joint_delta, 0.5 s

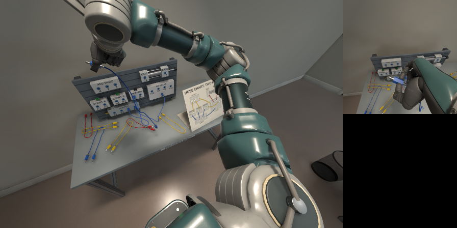R joints 101 42 -67 115 65 -92 112, 548 -45 1274, 31 52 -80, 86 -52 -1, 3, tips 18 34 106, 18 58 107, 7 45 63, -10 43 56, -22 42 51. Torso joints 731. Base. Head -33 48. Camera 120 -48 1450, 56 -36 -74, -55 -84 0

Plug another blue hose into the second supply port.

R499506502502502502498497t500503498i501495498m500500500r500500500l501499501 B522640500
